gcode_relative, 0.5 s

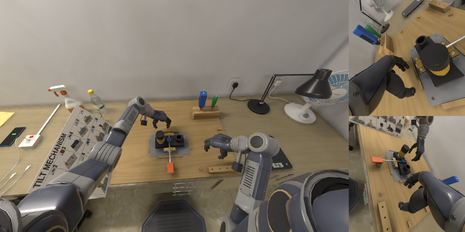R 347 -213 184, 0 0 -100, 71 71 0, 50, tips 15 14 125, 24 79 125, 6 80 126, -10 40 66, -21 39 60. L 590 41 86, 0 0 -100, -9 100 0, 58, tips 15 -10 124, 24 -84 126, 6 -84 125, -10 -40 66, -21 -39 59. Base. Head -4 50. Camera 110 -6 759, 64 -5 -77, -7 -100 0

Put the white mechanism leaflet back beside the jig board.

T1 G91 G1 X-0.6 Y0.2 Z0.1 A0.0 B0.0 C0.0 S50.0
T2 G91 G1 X-19.8 Y44.8 Z54.5 A-6.7 B-4.7 C-4.0 S58.6
